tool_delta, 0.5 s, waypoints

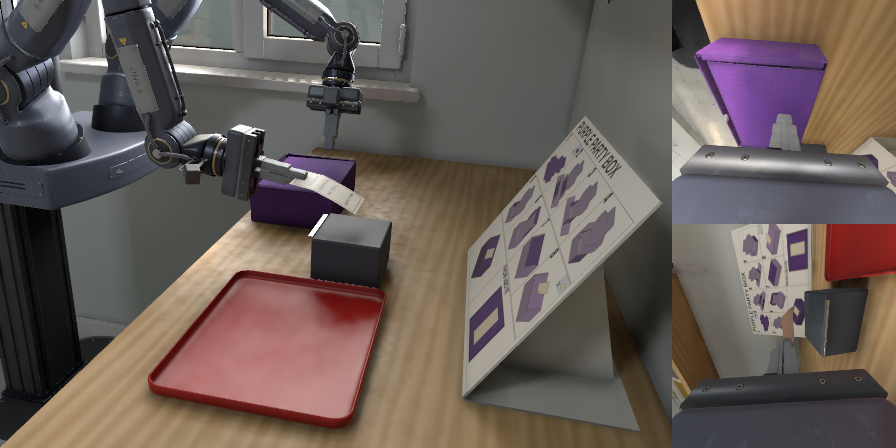R -46 286 888, 96 15 -23, -14 99 4, 0. L 0 314 1213, -8 93 -36, 97 -1 -24, 0. Base. Camera 437, 2 38 93, 100 -5 0

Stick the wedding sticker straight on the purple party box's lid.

R325502430501498500500 L501500500
